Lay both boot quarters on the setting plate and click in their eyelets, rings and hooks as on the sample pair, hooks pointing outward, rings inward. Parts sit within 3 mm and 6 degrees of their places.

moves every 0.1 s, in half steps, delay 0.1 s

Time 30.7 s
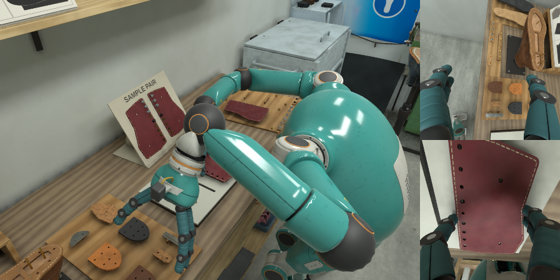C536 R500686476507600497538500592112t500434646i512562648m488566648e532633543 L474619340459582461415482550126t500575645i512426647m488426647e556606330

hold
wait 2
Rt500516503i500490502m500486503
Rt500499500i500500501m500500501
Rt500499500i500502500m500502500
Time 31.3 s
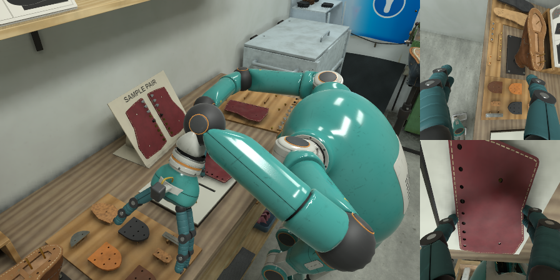C536 R500686476507600497538500592113t500434646i512562648m488566648e532633543 L474619340459582461415482550126t500575645i512426647m488426647e556606330

Rt500499500
hold
Rt500498500i500502500m500502500
Rt500493500i500507500m500504500
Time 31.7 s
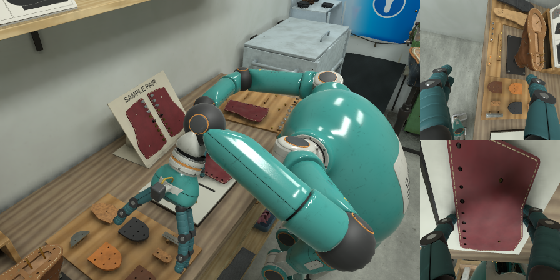C536 R500686476507600497538500592117t500432646i512564648m488568648e532633543 L474619340459582461415482550126t500575645i512426647m488426647e556606330

Ri500508499m500504500
Rm500503499
Ri500503499
R500498500i500502499
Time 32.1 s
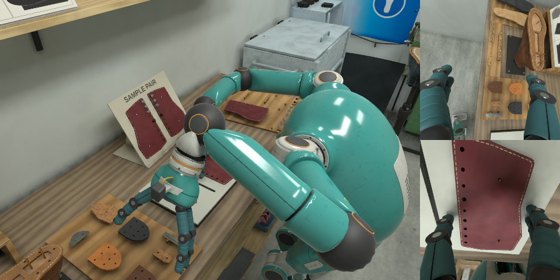C536 R500686476507600497538500592126t500424646i512572648m488573647e532633543 L474619340459582461415482550126t500575645i512426647m488426647e556606330

R500494500
R501484498m500501500
R501474498
R500468500
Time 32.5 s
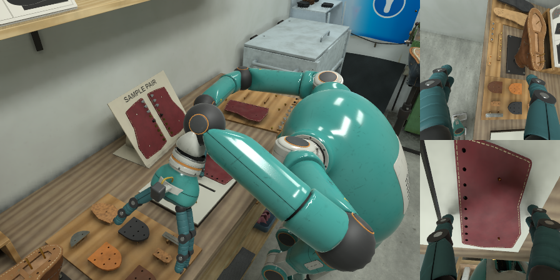C536 R500684476507600497538500592126t500424646i512573647m488574646e532632543 L474619340459582461415482550126t500575645i512426647m488426647e556606330

R500470500
R500476500
R500486500
R500494500
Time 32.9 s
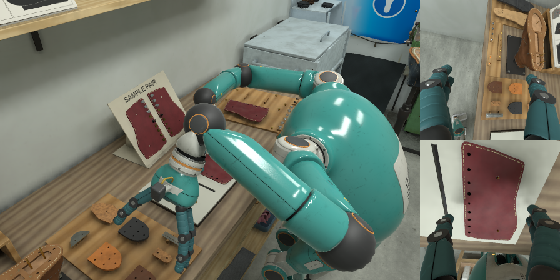C536 R500678476507600497538500592126t500424646i512574647m488574647e532628543 L474619340459582461415482550126t500575645i512426647m488426647e556606330

R500498500
hold
hold
R505500515
R514500536500502500500
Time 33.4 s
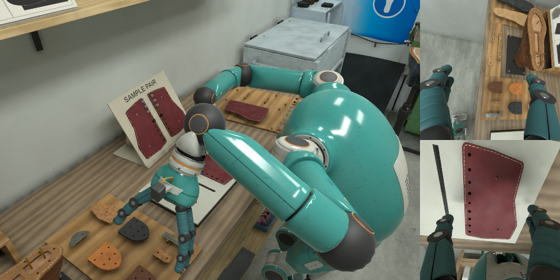C536 R500678476507600497538500592126t500424646i512574647m488574647e532628544 L474619340459582461415482550126t500575645i512426647m488426647e556606330

R525500563502504501500
R534500587502506501500
R541500606500506503500
R546500616502506501500
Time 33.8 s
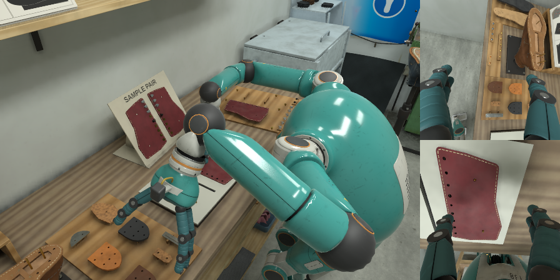C536 R506678491506600497541500591126t500424646i512574647m488574647e541629560 L474619340459582461415481550126t500575645i512426647m488426647e556606330

R548500620502506501500
R548502617502506501500
R548500617502508501500
R549498618503508500500
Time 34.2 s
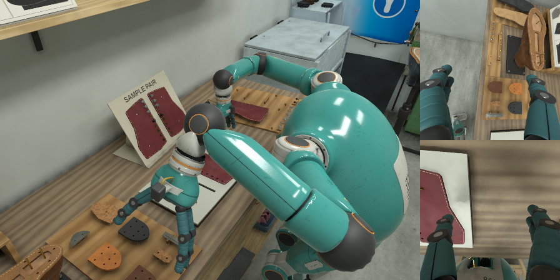C536 R517678517504600497546501589126t500424646i512574647m488574647e562628580 L474619340459582461415481550126t500575645i512426647m488426647e556606330

R549498618503506500500
R549502615502506501500e617474550
R548502617502508501500e617472539
R548500620502508501500e614474526
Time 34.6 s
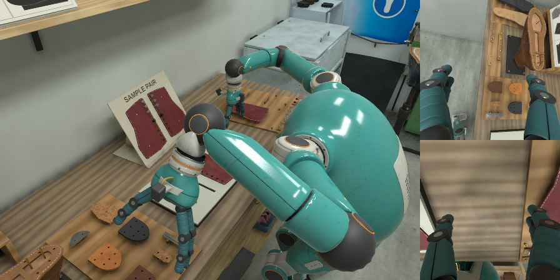C536 R528677543502600498551500586126t500424646i512574647m488574647e587623591 L474619340459582461415481550126t500575645i512426647m488426647e556606330

R546502618502506501500e608472516
R543498616502506501500
R541502600502506501500
R534498584502506501500
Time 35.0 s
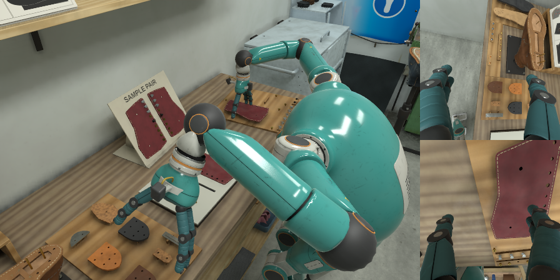C536 R538678568501600499555500584126t500424646i512574647m488574647e609617593 L474619340459582461415481550126t500575645i512426647m488426647e556606330

R523500556
R513500534503502500500
R505500515
R500500506
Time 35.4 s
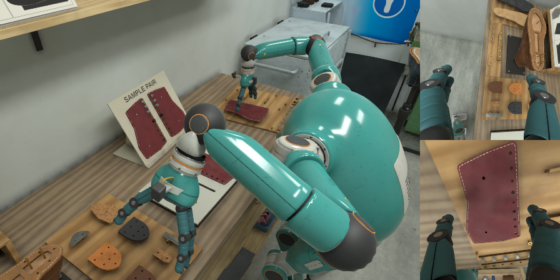C536 R542678579501600500557500582126t500424646i512574647m488574647e615615593 L474619340459582461415481550126t500575645i512426647m488426647e556606330

hold
hold
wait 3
R500510500
R500522500
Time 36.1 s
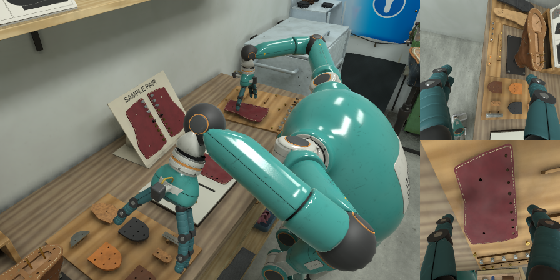C536 R542678579501600500557499582126t500424646i512574647m488574647e615616593 L474619340459582461415482550126t500575645i512426647m488426647e556606330

R502532501
R502534501
R500530500
R500524500
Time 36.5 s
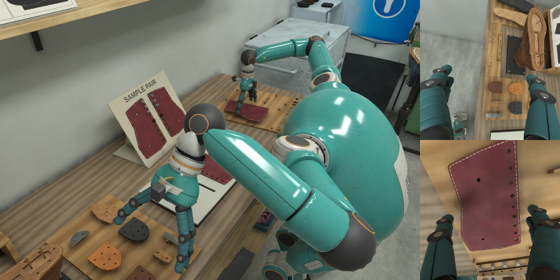C536 R542685580501600500557499582126t500424646i512574647m488574647e614618593 L474619340459582461415482550126t500575645i512426647m488426647e556606330

R500514500
R500508500
hold
hold
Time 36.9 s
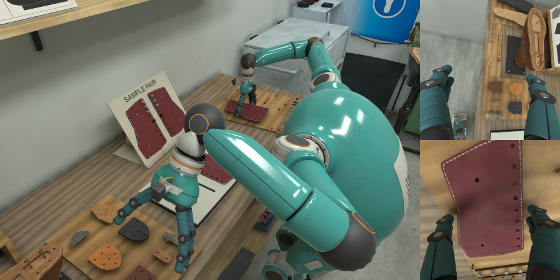C536 R542688580501600500557499582126t500424646i512574647m488574647e614618593 L474619340459582461415481550126t500575645i512426647m488426647e556606330

hold
Rt500509500i500492500m500491500
Rt500512500i500488500m500488500
Rm500489500
Rt500506501i500500501m500499501
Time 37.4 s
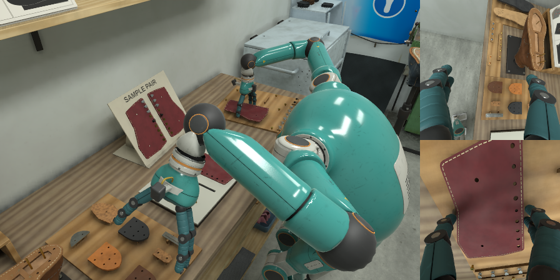C536 R542688580501600500557499582116t500432646i512564647m488567646e614618593 L474619340459582461415482550126t500575645i512426647m488426647e556606330

Rt500513505i500493503m500489504
Rt500526505i500482504m500478505
R500496500t500528504i500477503m500473504
R500494500t500530502i500476502m500471503
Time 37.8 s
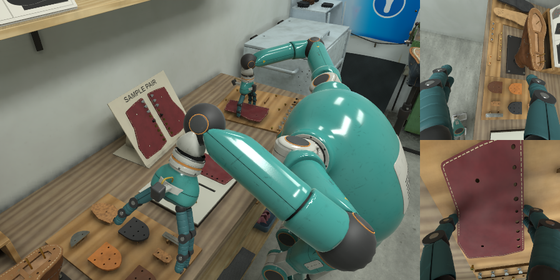C536 R542687580501600500557500582113t500435648i512563648m488567647e614618593 L474619340459582461415481550126t500575645i512426647m488426647e556606330

R500484500t500531501
R500474500
R502466501t500532502
R502464501
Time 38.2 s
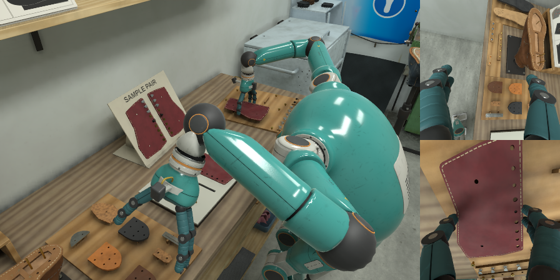C536 R542683580501600500557500582112t500434647i512562648m488565648e615617593 L474619340459582461415482550126t500575645i512426647m488426647e556606330

R500470500
R498480499
R500490500
hold
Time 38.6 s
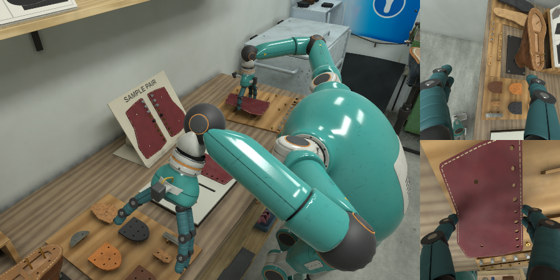C536 R542678580501600500557500582112t500434647i512562648m488565648e615616593 L474619340459582461415482550126t500575645i512426647m488426647e556606330

hold
hold
R492500485
R483498467500502500500
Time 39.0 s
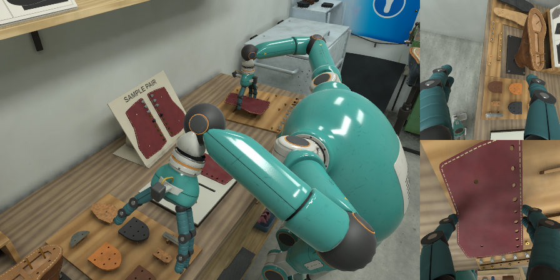C536 R542678579501600500557500582112t500434647i512562648m488565648e614616593 L474619340459582461415481550126t500575645i512426647m488426647e556606330

R473498443
R464500419500502500500e438516505
R455500401i500479501m500474502
R450500392500502500500
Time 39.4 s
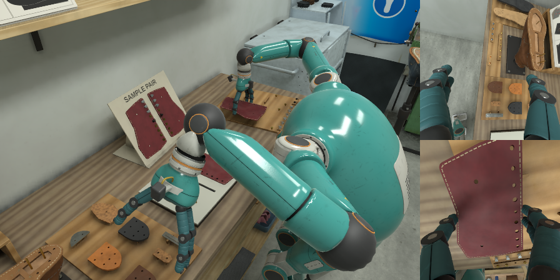C536 R536678565501600500558499581112t500434647i512562648m488565648e606619594 L474619340459582461415482550126t500575645i512426647m488426647e556606330

R449502388497504500500
R450502389
R450502386500504500500
R448500385e384514451
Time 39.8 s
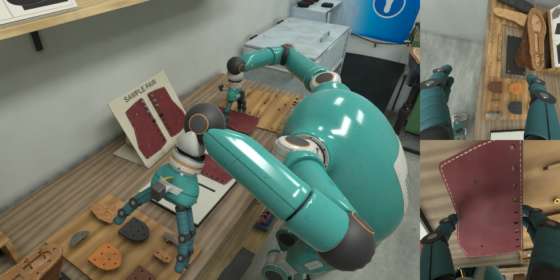C536 R524678541501600500560500580112t500434647i512562648m488565647e584625591 L474619340459582461415482550126t500575645i512426647m488426647e556606330

R449500388499502502500e392508442
R448498385499502502500e394508430
R449498388500504500500e400506423
R447498389e410502418
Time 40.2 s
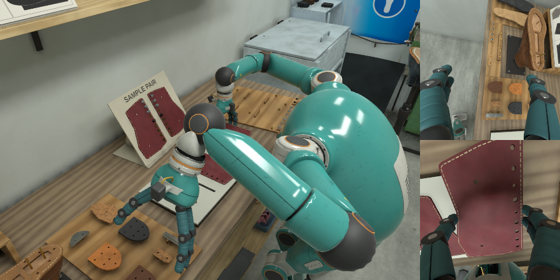C536 R513678516501600500562500579112t500434647i512562648m488565647e559628578 L474619340459582461415482550126t500575645i512426647m488426647e556606330

R449502388499502502500
R450502386499504502500
R449500388
R449498388499502502500
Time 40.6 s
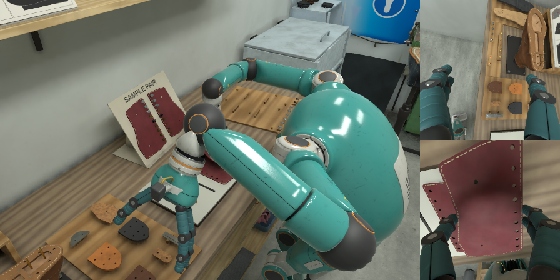C536 R501678491501600500564499577112t500434647i512562648m488565647e540628558 L474619340459582461415482550126t500575645i512426647m488426647e556606330

R449498388499502502500
R449498388499504502500
R449498388
R449498391499502502500
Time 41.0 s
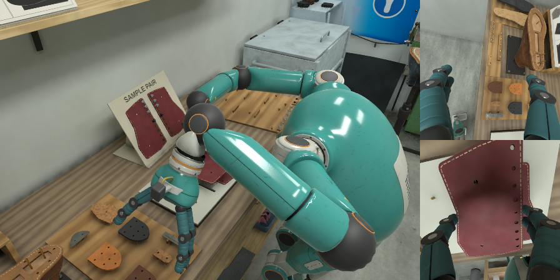C536 R490678467501600500566499575112t500434647i512562648m488565647e529627534 L474619340459582461415482550126t500575645i512426647m488426647e556606330

R457498406499502502500
R464500422
R475504447
R485508469500502503500
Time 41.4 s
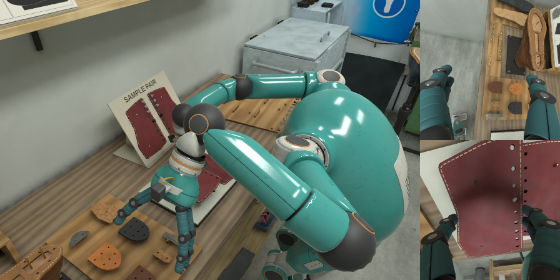C536 R481678447501600500566499575112t500434647i512562648m488565647e526625509 L474619340459582461415482550126t500575645i512426647m488426647e556606330

R492514488
R497516497499500502500
R499512502
R499508502
